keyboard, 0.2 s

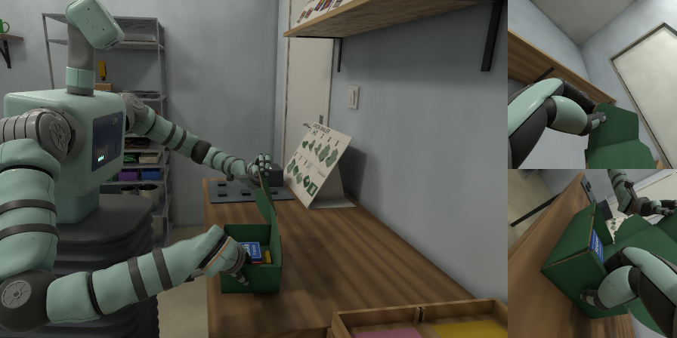R -10 441 677, 34 92 21, 11 -25 96, 5, tips 11 31 104, 14 46 104, 4 49 105. L 28 255 869, 5 20 -98, -29 94 17, 0, tips 19 -38 103, 18 -50 107, 5 -39 102. Camera 1276, 0 27 96, 100 -2 0

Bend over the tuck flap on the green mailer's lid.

R> x5 L> a2 f3 w1 l1 thumb 13 -4 -2 index 1 -1 0 middle 0 -1 0
